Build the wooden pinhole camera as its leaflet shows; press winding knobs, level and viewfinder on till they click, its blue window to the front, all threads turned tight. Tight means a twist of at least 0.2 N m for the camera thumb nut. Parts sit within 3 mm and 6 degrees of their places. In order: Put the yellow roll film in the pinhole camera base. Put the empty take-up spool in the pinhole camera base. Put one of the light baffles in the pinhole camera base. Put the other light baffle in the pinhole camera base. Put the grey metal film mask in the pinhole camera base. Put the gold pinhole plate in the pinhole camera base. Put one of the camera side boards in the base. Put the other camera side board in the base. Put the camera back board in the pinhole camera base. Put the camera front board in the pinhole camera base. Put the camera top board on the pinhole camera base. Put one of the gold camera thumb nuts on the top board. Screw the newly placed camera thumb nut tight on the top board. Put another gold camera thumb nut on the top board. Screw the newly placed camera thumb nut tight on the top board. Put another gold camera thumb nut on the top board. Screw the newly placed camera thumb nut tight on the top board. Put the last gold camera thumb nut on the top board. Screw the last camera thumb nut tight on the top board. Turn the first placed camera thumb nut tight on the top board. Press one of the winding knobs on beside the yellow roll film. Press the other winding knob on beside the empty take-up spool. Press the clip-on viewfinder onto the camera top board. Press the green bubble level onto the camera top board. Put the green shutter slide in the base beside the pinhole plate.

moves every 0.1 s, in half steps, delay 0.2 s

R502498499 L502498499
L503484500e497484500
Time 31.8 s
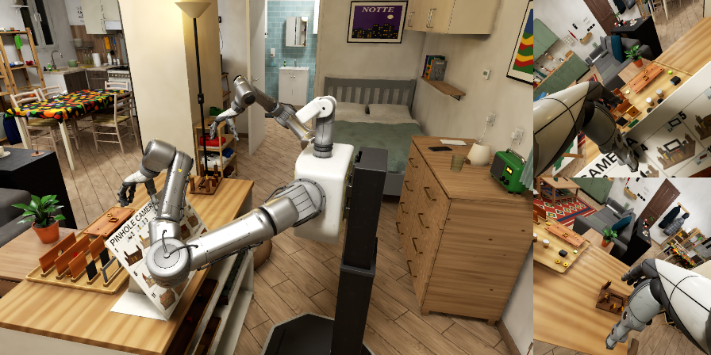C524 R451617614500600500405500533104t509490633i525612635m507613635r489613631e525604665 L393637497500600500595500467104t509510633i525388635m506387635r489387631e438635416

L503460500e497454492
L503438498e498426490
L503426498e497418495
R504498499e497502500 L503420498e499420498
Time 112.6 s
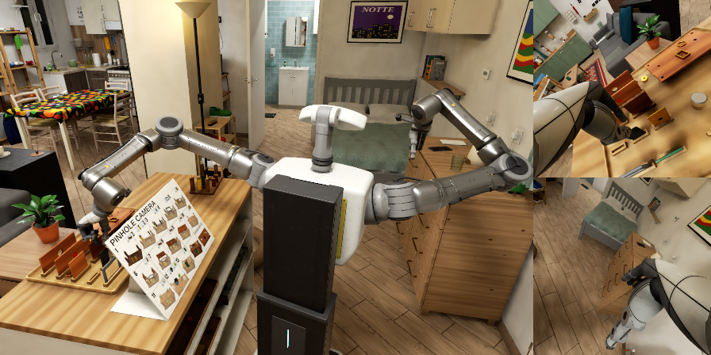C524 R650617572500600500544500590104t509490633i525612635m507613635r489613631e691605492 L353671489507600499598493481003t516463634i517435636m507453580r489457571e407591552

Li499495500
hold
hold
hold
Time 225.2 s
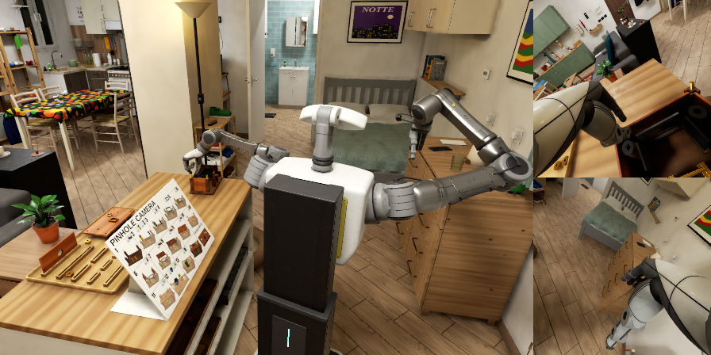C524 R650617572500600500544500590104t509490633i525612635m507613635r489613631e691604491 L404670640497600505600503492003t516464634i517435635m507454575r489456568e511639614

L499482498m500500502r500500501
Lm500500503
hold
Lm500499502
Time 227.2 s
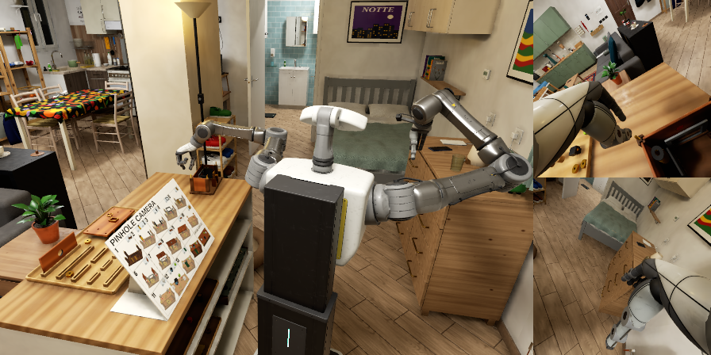C524 R650617572500600500544500590104t509490633i525612635m507613635r489613631e691605491 L397661628497600505600503491007t516467634i517433635m507453580r489456571e509619616

L441498402
L441498402
L440498400498502501500
L440498400
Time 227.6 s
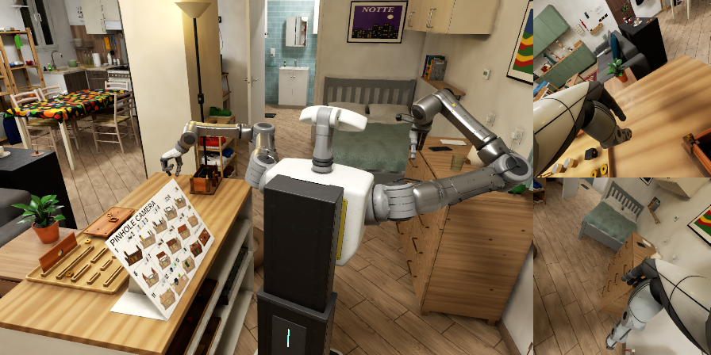C524 R650617572500600500544500590104t509490633i525612635m507613635r489613631e691605491 L385661609498600505599502490008t516467634i517433635m507453580r489456571e495614617

L441498402e412476486
L441498402500502500500e409478481
L440498400e408482476
L440498400497502500500
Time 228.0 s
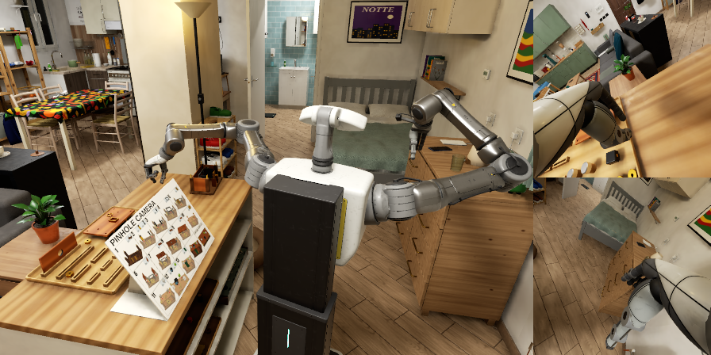C524 R650617572500600500544500590104t509490633i525612635m507613635r489613631e691605491 L373661589498600504599502489008t516467634i517433635m507453580r489456571e477610616

L441498402
L443498401500502500500
L443498401500502500500
L443496401
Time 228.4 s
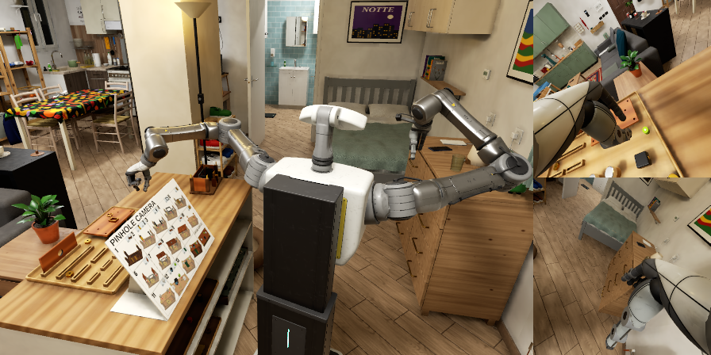C524 R649617572500600500544500590104t509490633i525612635m507613635r489613631e691605491 L360661570499600503599501487008t516467634i517433635m507453580r489456571e457607610

L441496402500502500500
L441496402
L443498401498502501500
L443498401
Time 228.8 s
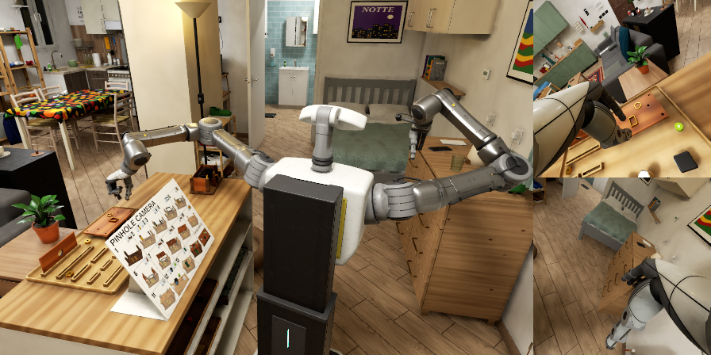C524 R649617572500600500544500590104t509490633i525612635m507613635r489613631e691605491 L348661550500600502599500485008t516467634i517433635m507453580r489456571e437604598

L443498401498502501500
L441498402
L441498402500502503500
L441498402
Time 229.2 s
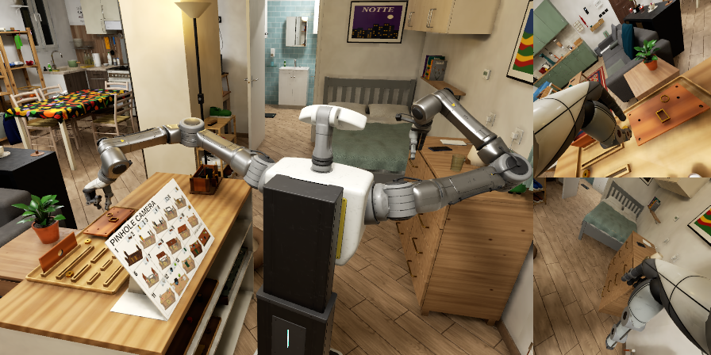C524 R649617572500600500544500590104t509490633i525612635m507613635r489613631e691605491 L336661530500600501599500484008t516467634i517433635m507453580r489456571e421600582

L441498402498502501500
L442498404
L442498404
L442500404500502503500
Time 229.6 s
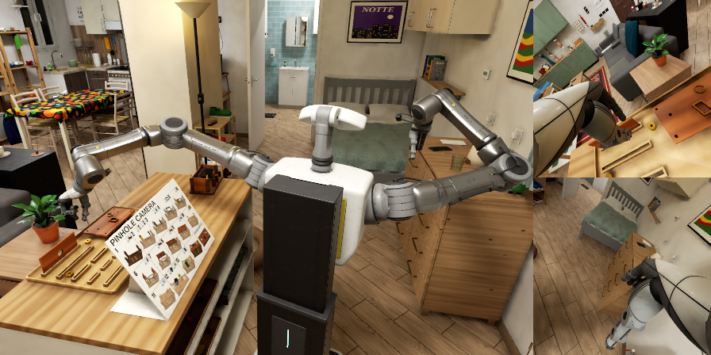C524 R649617572500600500544500590104t509490633i525612635m507613635r489613631e691605491 L324661510501600501598500482008t516467634i517433635m507453580r489456571e409594560

L446512408
L451526419498502501500
L465542446
L482550474
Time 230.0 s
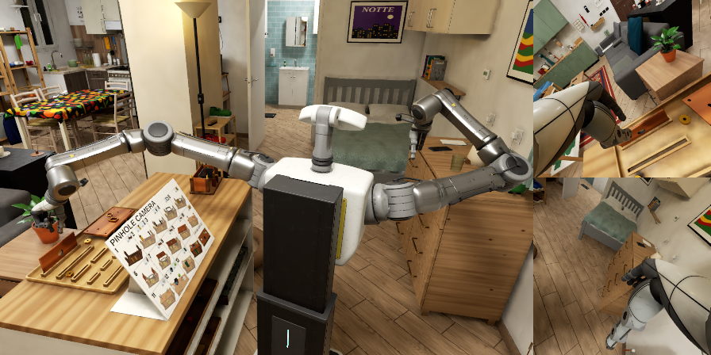C524 R650617571500600500544500590104t509490633i525612635m507613635r489613631e691605491 L312662492501600501598500481008t516467634i517433635m507453580r489456571e402591534

L494536492
hold
hold
hold
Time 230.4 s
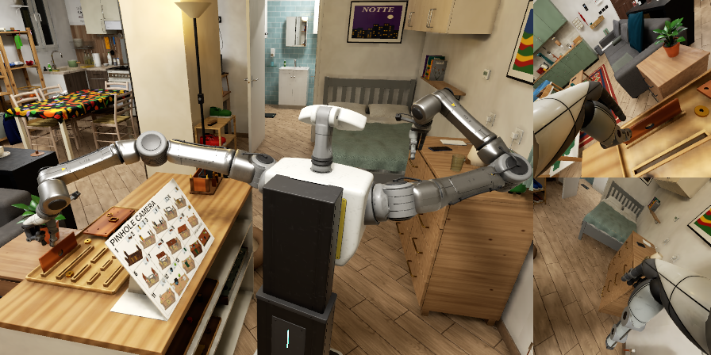C524 R649617572500600500544500590104t509490633i525612635m507613635r489613631e691605492 L309670486501600500598500481008t516467634i517433635m507453580r489456571e400596522

L500516497
L500532500
L500540500
L499534498
